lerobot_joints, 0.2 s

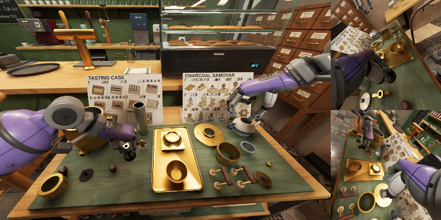R joints 108 86 -54 119 110 -74 -15, 421 -283 262, 0 0 -100, 64 76 0, 31, tips 15 24 124, 24 70 125, 6 70 125, -10 40 67. L joints 91 52 -58 118 90 -70 -22, 438 89 120, -1 0 -100, -17 99 0, 2, tips 15 -38 124, 24 -56 125, 6 -54 125, -10 -42 56. Torso joints 345. Base. Head -8 37. Camera 196 -12 479, 79 -11 -60, -14 -99 0
{"right_j1.pos": 107.9, "right_j2.pos": 86.2, "right_j3.pos": -53.5, "right_j4.pos": 119.4, "right_j5.pos": 110.0, "right_j6.pos": -73.8, "right_j7.pos": -14.8, "right_grip.pos": 32, "right_thumb_x.pos": 15.2, "right_thumb_y.pos": 23.7, "right_thumb_z.pos": 124.1, "right_index_x.pos": 23.6, "right_index_y.pos": 70.0, "right_index_z.pos": 125.2, "right_middle_x.pos": 6.4, "right_middle_y.pos": 69.5, "right_middle_z.pos": 125.2, "right_ring_x.pos": -10.0, "right_ring_y.pos": 40.2, "right_ring_z.pos": 66.5, "left_j1.pos": 90.8, "left_j2.pos": 51.7, "left_j3.pos": -58.0, "left_j4.pos": 118.3, "left_j5.pos": 89.6, "left_j6.pos": -69.6, "left_j7.pos": -21.6, "left_grip.pos": 2, "left_thumb_x.pos": 14.5, "left_thumb_y.pos": -38.2, "left_thumb_z.pos": 123.9, "left_index_x.pos": 24.0, "left_index_y.pos": -56.0, "left_index_z.pos": 125.5, "left_middle_x.pos": 5.6, "left_middle_y.pos": -54.0, "left_middle_z.pos": 124.5, "left_ring_x.pos": -10.2, "left_ring_y.pos": -42.5, "left_ring_z.pos": 55.8, "t1.pos": 345.0, "forward.pos": 0.0, "left.pos": 0.0, "turn_left.pos": 0.0, "pan.pos": -8.0, "tilt.pos": 37.1}

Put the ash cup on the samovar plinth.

{"right_j1.pos": 107.9, "right_j2.pos": 86.3, "right_j3.pos": -53.5, "right_j4.pos": 119.4, "right_j5.pos": 110.1, "right_j6.pos": -73.8, "right_j7.pos": -14.9, "right_grip.pos": 33, "right_thumb_x.pos": 14.8, "right_thumb_y.pos": 23.2, "right_thumb_z.pos": 124.6, "right_index_x.pos": 23.7, "right_index_y.pos": 69.6, "right_index_z.pos": 125.3, "right_middle_x.pos": 6.4, "right_middle_y.pos": 69.7, "right_middle_z.pos": 125.3, "right_ring_x.pos": -10.0, "right_ring_y.pos": 40.4, "right_ring_z.pos": 66.9, "left_j1.pos": 94.4, "left_j2.pos": 41.3, "left_j3.pos": -60.4, "left_j4.pos": 111.7, "left_j5.pos": 85.4, "left_j6.pos": -71.2, "left_j7.pos": -17.8, "left_grip.pos": 0, "left_thumb_x.pos": 16.5, "left_thumb_y.pos": -51.0, "left_thumb_z.pos": 119.7, "left_index_x.pos": 21.9, "left_index_y.pos": -47.1, "left_index_z.pos": 122.0, "left_middle_x.pos": 5.5, "left_middle_y.pos": -49.4, "left_middle_z.pos": 122.3, "left_ring_x.pos": -10.1, "left_ring_y.pos": -41.8, "left_ring_z.pos": 56.3, "t1.pos": 344.7, "forward.pos": 0.0, "left.pos": 0.0, "turn_left.pos": 0.0, "pan.pos": -8.0, "tilt.pos": 37.1}
